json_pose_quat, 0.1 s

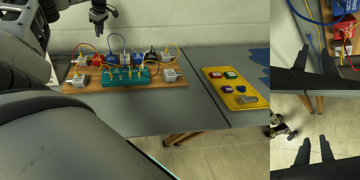R 363 -395 201, 16 26 -95, 84 -54 0, 21. L 497 584 170, -8 28 -96, -97 -26 0, 29. Base. Head 35 53. Camera 100 43 450, 49 34 -80, 58 -82 0
{"right": {"position": [0.363, -0.395, 0.201], "rotation": [0.074, -0.868, -0.471, -0.135], "gripper": 0.021}, "left": {"position": [0.497, 0.584, 0.170], "rotation": [0.089, -0.784, 0.603, 0.119], "gripper": 0.029}, "base": [0.000, 0.000, 0.000], "head": [0.615, 0.929]}

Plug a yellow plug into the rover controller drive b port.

{"left": {"position": [0.508, 0.593, 0.127], "rotation": [0.111, -0.730, 0.664, 0.121]}, "head": [0.613, 0.929]}
